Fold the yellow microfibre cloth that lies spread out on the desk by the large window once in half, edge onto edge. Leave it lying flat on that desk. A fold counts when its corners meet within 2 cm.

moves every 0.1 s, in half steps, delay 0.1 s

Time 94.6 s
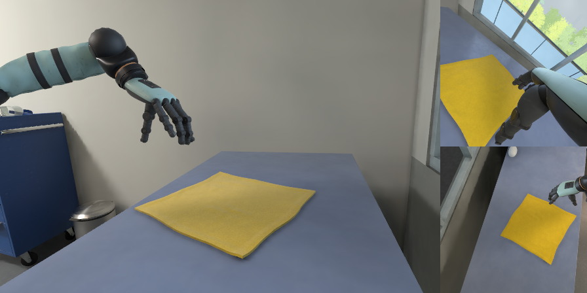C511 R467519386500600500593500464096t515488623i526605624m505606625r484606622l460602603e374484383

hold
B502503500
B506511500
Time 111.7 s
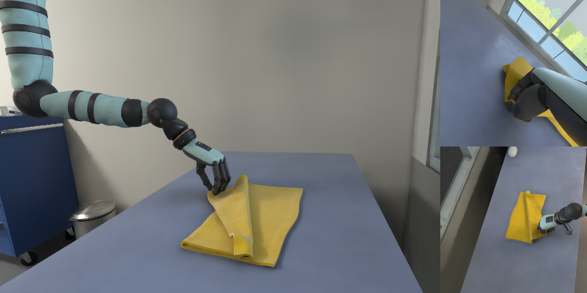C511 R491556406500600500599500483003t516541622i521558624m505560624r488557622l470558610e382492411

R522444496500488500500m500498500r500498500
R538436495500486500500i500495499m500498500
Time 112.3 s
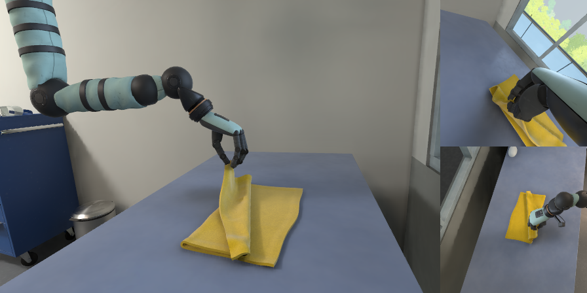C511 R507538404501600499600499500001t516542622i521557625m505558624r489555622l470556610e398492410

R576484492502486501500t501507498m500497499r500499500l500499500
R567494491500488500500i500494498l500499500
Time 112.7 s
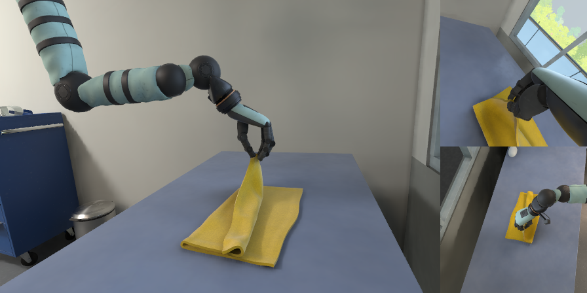C511 R521536403500600500600500509001t516542622i521558625m505558624r489554622l470555610e413490406

Rt500507497r500499500l500499500
hold
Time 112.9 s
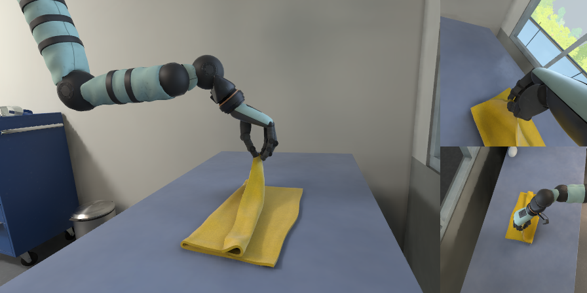C511 R520536403500600500600500509001t516542622i521558625m505558624r489554622l470555610e413490406

hold
hold
R524508497500496500500
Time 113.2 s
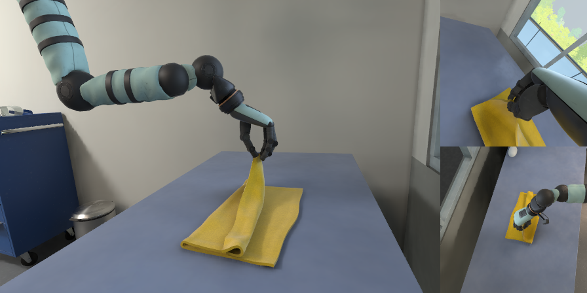C511 R521536403500600500600500509001t516542622i521558625m505558624r489553622l470554610e413490406

R550516494500490500500
R562524493500488500500
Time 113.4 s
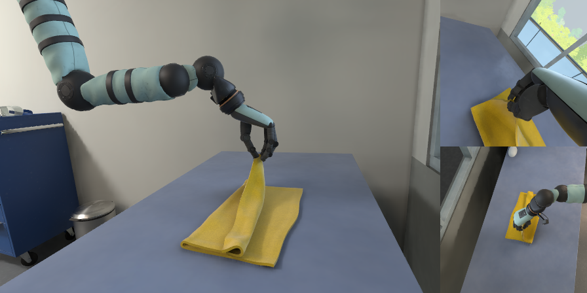C511 R524538402500600500599500511001t516542622i521558625m505558624r489553622l470554610e419488404

R555534494500488500500
R545544496500488500500
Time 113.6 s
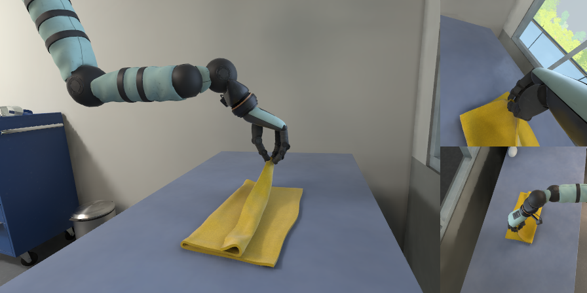C511 R531541402500600500599500516000t516542622i521558625m505558624r489553622l470554610e426485403

R536546496501490498500
R521544497501490498500
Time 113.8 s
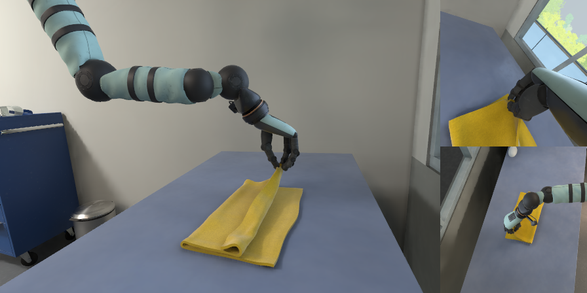C511 R536546401499600500598501520000t516542622i521558625m505558624r489553622l470554610e431483401

R512538499498492499500
R506530501498494499500
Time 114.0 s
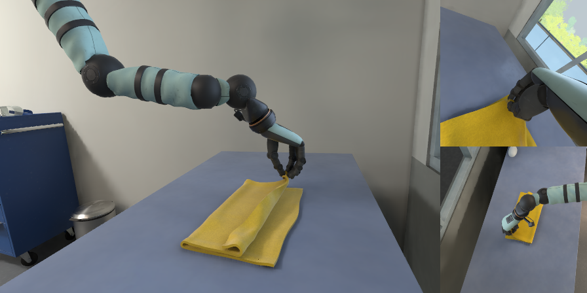C511 R538551401500600500597500524000t516542622i521558625m505557624r489553622l470554610e434481401

R502524501
R501514498
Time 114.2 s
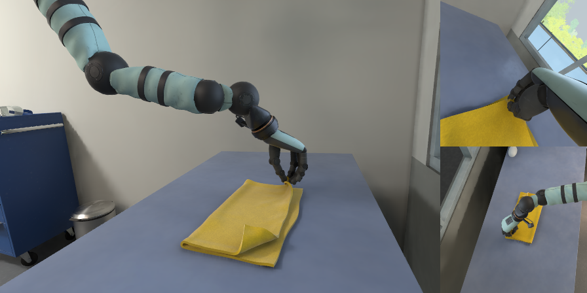C511 R538554401500600500597500526000t516542622i521558625m505557624r489553622l470554610e435480400

hold
hold
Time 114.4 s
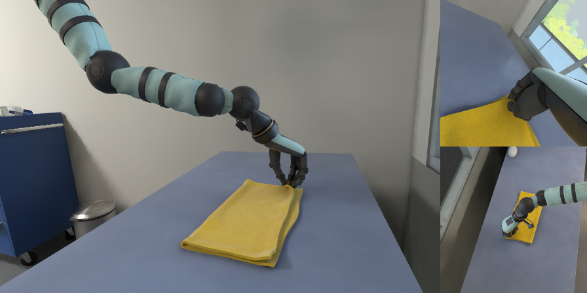C511 R538555401500600500597500525000t516542622i521558625m505557624r489553622l470554610e435480400

hold
R504500502500498500500t500507498
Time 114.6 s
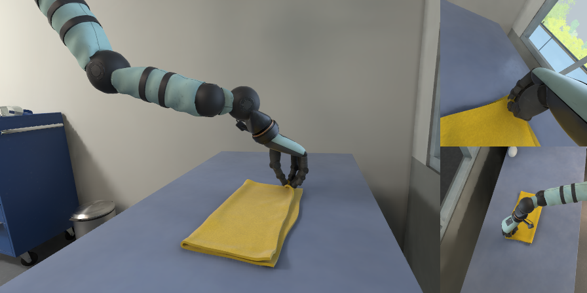C511 R538555401500600500597500525000t516542622i521558625m505557624r489553622l470554610e435480400

R510500503t500503499i500496499m500499500r500502500l500502500
R513498502t499494501i500502500m500504501r499508500l498507500
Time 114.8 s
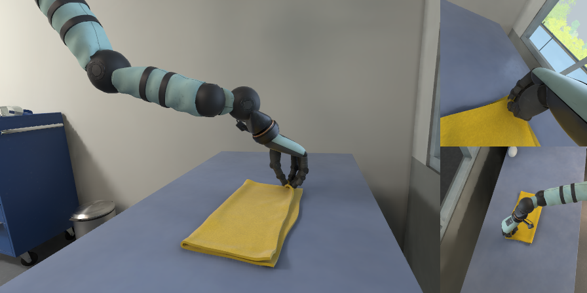C511 R539555401500600500596500526001t516542622i521558625m505557624r489553622l470555610e437480400

R508496502t499492502i500502500m500503501r499507500
R505496503t499488502i501506500m500506500r499508500l498508500
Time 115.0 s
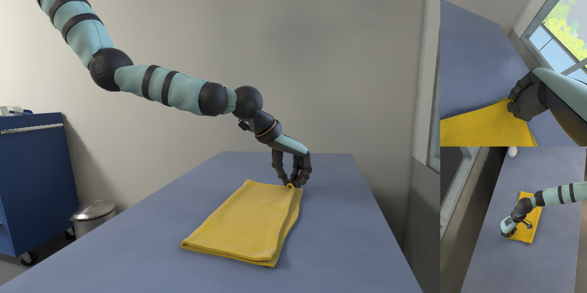C511 R540555401500600500596500526007t515537623i522559625m505560625r488559622l469560610e438479400

R505494503t500488501i501509500m500507500r499508500l498508500
R504482502m500507500r499507500l499507500
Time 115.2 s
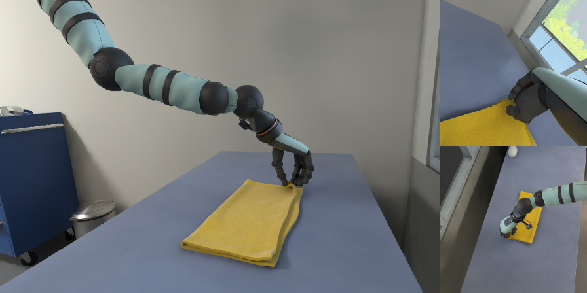C511 R541554402500600500596500526019t515530624i522564625m505564625r488564622l468565610e438479400

R500472500t500496500
R500474500
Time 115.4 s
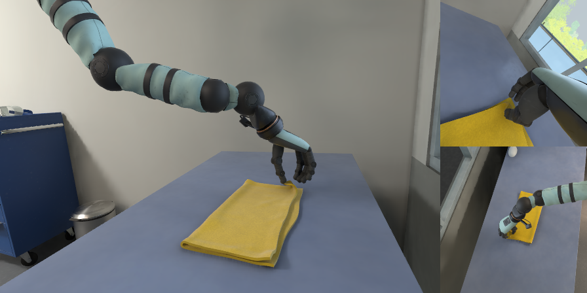C511 R541551402500600499596500526027t515526624i522568625m505568625r487568622l467568610e437479400

R502482501
R504500502
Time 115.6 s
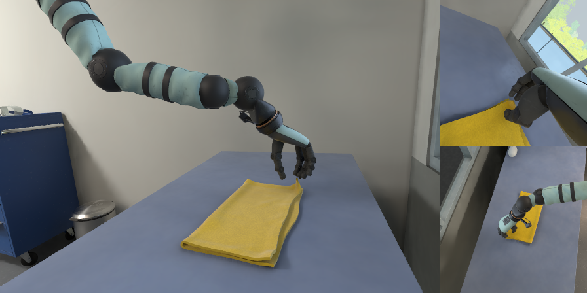C511 R541549402500600499596500526027t515526624i522568625m505568625r487568622l467569610e437479400

R504522502
R504534502
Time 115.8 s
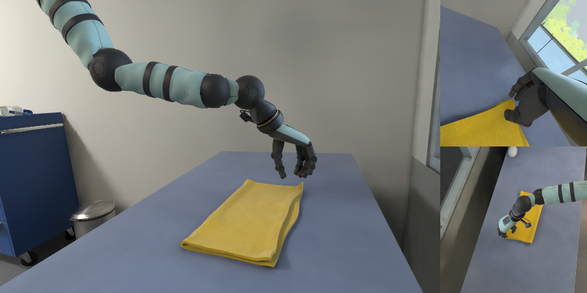C511 R542551402500600500596500526027t515526624i522568625m505568625r487568622l467569610e438479400

R502538501
R500530500
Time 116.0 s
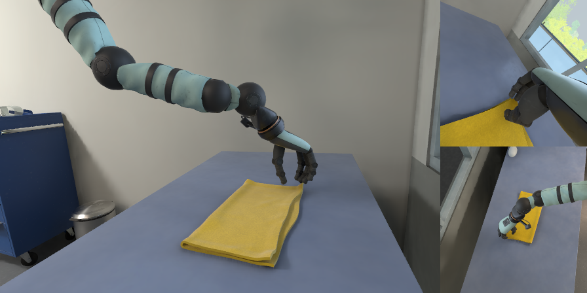C511 R542555402500600500596500526027t515526624i522568625m505568625r487568622l467569610e440478400

R498520499
R498512499
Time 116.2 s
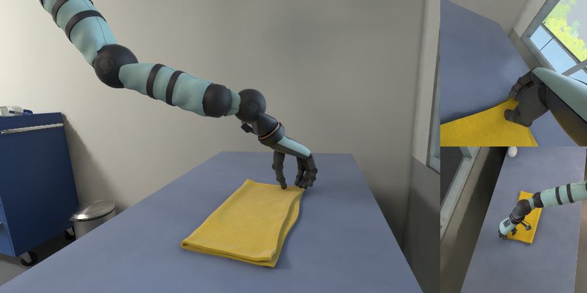C511 R542557402500600500596500526027t515526624i522568625m505568625r487568622l467569610e440477400

hold
hold
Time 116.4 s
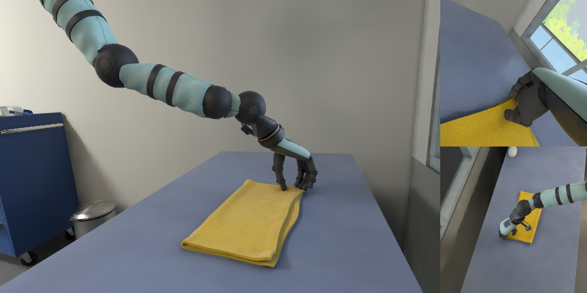C511 R542558402500600500596500526027t515526624i522568625m505568625r487568622l467569610e441477400

R500478500t500497500i500502500m500503500r500503500l499503500
R497452501t500493500i501506500m500507500r499506500l499506500
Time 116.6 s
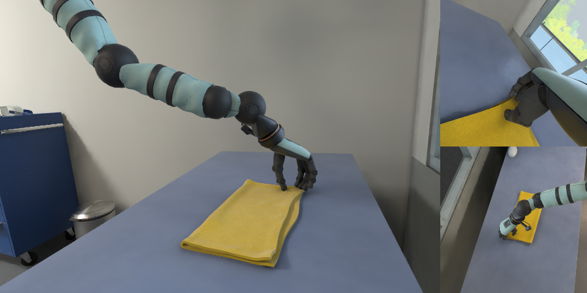C511 R542556402500600500596500526028t515525624i522568625m505569625r487569622l467570610e440478400

R482434500t500490500i501509500m500510500r499509500l498508500
R463426502t500490500i501510500m500510500r499510500l498509500
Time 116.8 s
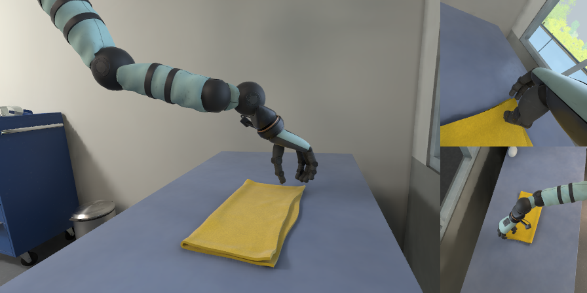C511 R540548402500600499596500526040t515519624i523574625m505575625r487574622l466575610e436480400

R442432504t500490500i501510500m500510500r499510500l498509500
R430442505t500492500i501508500m500507500r499508500l498508500
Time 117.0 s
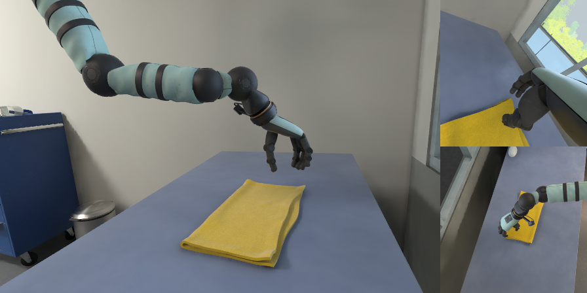C511 R534541403501600499596499526053t515513624i524580625m505581625r486581622l465581610e429484401

R424450504l499504500
R426454505l500502500
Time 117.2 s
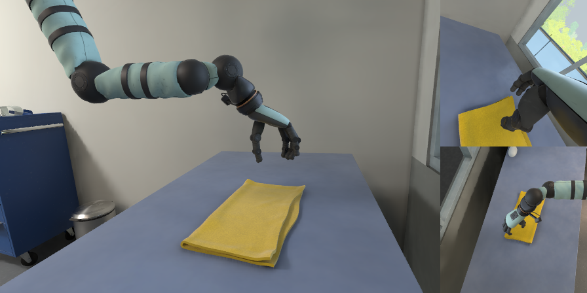C511 R526535403501600499596499526061t515509624i524585625m505585625r486585622l464585610e421487402

R433462504
R445472503
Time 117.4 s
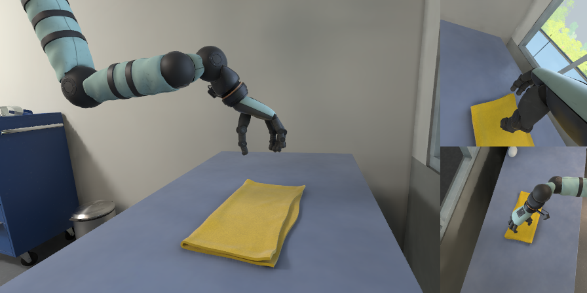C511 R518530403501600499597499526062t515508624i524585625m505585625r486585622l464586610e416488402

R468484502
hold
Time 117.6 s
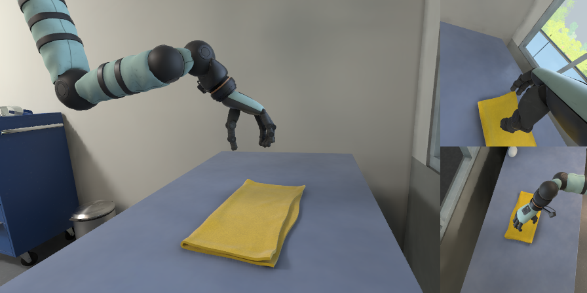C511 R514528404501600499597499526062t515508624i524585625m505585625r486585622l464586610e414489402

hold
hold
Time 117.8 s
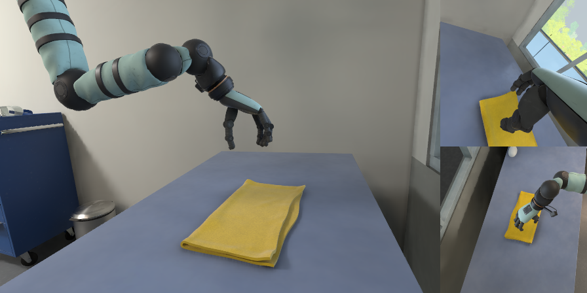C511 R514528404500600499597500526062t515508624i524585625m505585625r486585622l464586610e414489402

hold
hold
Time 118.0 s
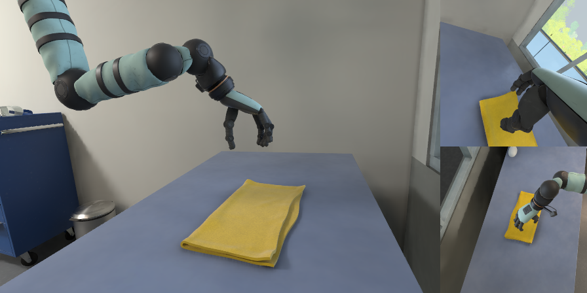C511 R514528404500600500596500526062t515508624i524585625m505585625r486585622l464586610e414489402

hold
hold
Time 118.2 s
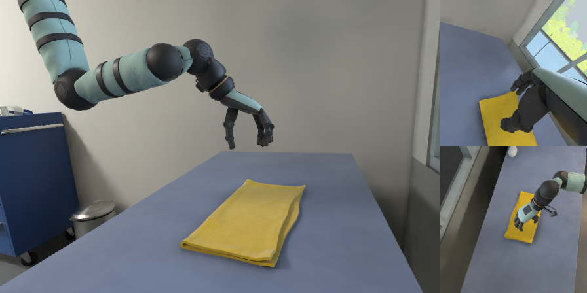C511 R514528404500600500596500526062t515508624i524585625m505585625r486585622l464586610e414489402

hold
hold
